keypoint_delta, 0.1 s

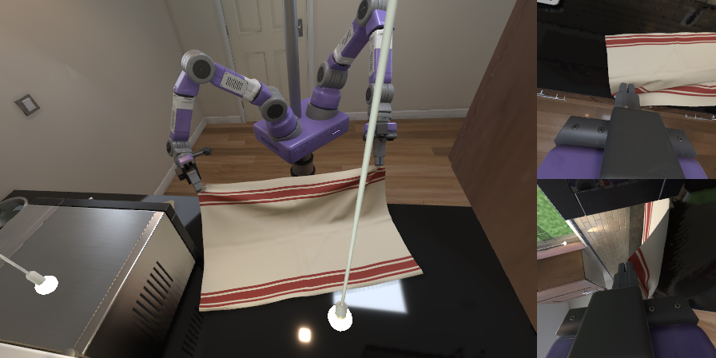R -305 578 605, 48 20 -85, -10 98 18, 2. L 287 570 646, -12 67 -73, -99 0 16, 2. Camera 754, -9 68 73, 99 13 0

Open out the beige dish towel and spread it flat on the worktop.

R490535533511497505510506507 L494529525499517517507517516
